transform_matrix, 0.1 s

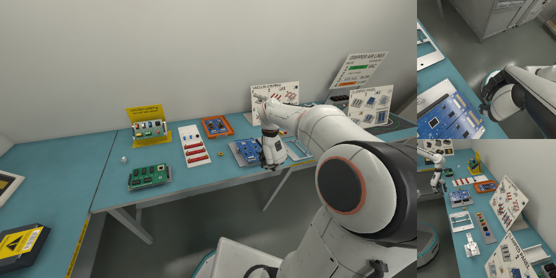R 552 54 102, 28 26 -93, -56 -74 -37, 17, tips 21 48 176, 33 86 178, 9 85 178, -14 57 94, -30 56 84. Base. Head 18 42. Camera 21 183 667, 70 23 -67, 31 -95 0
matrix: 0.782 -0.556 0.280 0.552 -0.619 -0.742 0.256 0.054 0.066 -0.374 -0.925 0.102; gripper: 0.017; thumb: 0.021 0.048 0.176; index: 0.033 0.086 0.178; middle: 0.009 0.085 0.178; ring: -0.014 0.057 0.094; little: -0.030 0.056 0.084
base: 0.000 0.000 0.000
head: 0.316 0.735

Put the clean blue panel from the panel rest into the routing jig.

matrix: 0.715 -0.597 0.364 0.550 -0.697 -0.651 0.301 0.048 0.057 -0.469 -0.881 0.096; thumb: 0.021 0.047 0.177; middle: 0.009 0.086 0.179
